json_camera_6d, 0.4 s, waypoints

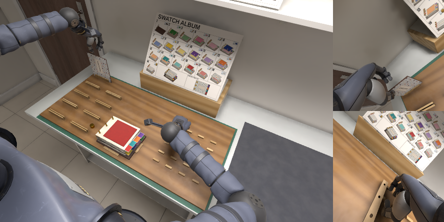R 47 94 865, 2 55 84, 39 -78 50, 14, tips 17 27 107, 17 67 107, 6 44 74, -10 41 66, -21 39 59. L -362 -314 954, -21 58 78, -48 64 -60, 26, tips 14 -27 124, 23 -67 125, 6 -67 126, -10 -40 66, -21 -39 60. Base. Camera 748, 3 -65 -76
{"right": {"position": [0.047, 0.094, 0.865], "rotation": [-0.921, -0.315, 0.229, 0.389, -0.776, 0.497], "gripper": 0.014, "thumb": [0.017, 0.027, 0.107], "index": [0.017, 0.067, 0.107], "middle": [0.006, 0.044, 0.074], "ring": [-0.010, 0.041, 0.066], "little": [-0.021, 0.039, 0.059]}, "left": {"position": [-0.362, -0.314, 0.954], "rotation": [0.850, 0.504, -0.151, -0.484, 0.636, -0.601], "gripper": 0.026, "thumb": [0.014, -0.027, 0.124], "index": [0.023, -0.067, 0.125], "middle": [0.006, -0.067, 0.126], "ring": [-0.010, -0.040, 0.066], "little": [-0.021, -0.039, 0.060]}, "base": [0.000, 0.000, 0.000]}

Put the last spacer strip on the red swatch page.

{"right": {"position": [0.048, 0.095, 0.865], "rotation": [-0.921, -0.315, 0.229, 0.389, -0.776, 0.497], "gripper": 0.014, "thumb": [0.017, 0.027, 0.107], "index": [0.017, 0.067, 0.108], "middle": [0.006, 0.044, 0.074], "ring": [-0.010, 0.041, 0.066], "little": [-0.021, 0.039, 0.059]}, "left": {"position": [-0.368, -0.316, 0.961], "rotation": [0.857, 0.491, -0.156, -0.480, 0.652, -0.586], "gripper": 0.026, "thumb": [0.015, -0.027, 0.124], "index": [0.023, -0.067, 0.125], "middle": [0.006, -0.067, 0.126], "ring": [-0.010, -0.040, 0.066], "little": [-0.021, -0.039, 0.060]}, "base": [0.000, 0.000, 0.000]}
